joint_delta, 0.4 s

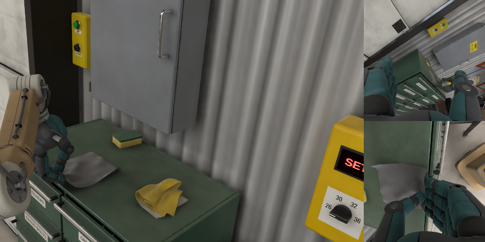R joints 5 24 109 15 -102 -131, 446 -389 49, 18 -15 -97, -72 66 -23, 0, tips 0 -11 178, 43 10 182, 14 10 182, -14 10 182, -43 10 182. L joints 32 17 33 114 -74 35, 645 133 100, 42 -91 -3, -44 -23 87, 156, tips 0 96 180, 43 -93 184, 14 -93 184, -14 -93 184, -43 -93 184. Torso joints 740. Camera -474 -667 634, 91 -8 -40, -4 -99 9

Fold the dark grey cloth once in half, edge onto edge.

R429384617284544441500t500506498i500497499m500497499r500497499l500497499 L502500498500500500500t500500500i500501500m500501500r500501500l500501500
